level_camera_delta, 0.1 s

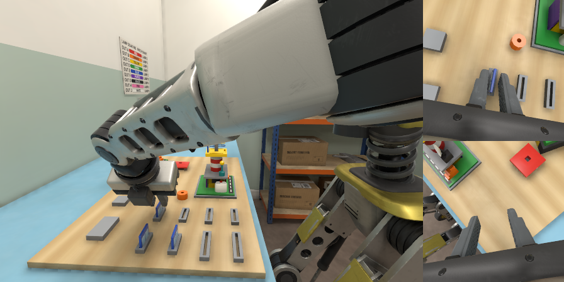R 35 150 773, -27 87 -42, -84 0 54, 42. L -115 223 410, 3 79 62, 100 0 -5, 17. Base. Camera 274, 0 22 98, 100 0 0

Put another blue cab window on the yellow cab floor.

R500500500 L501504500 B500500500
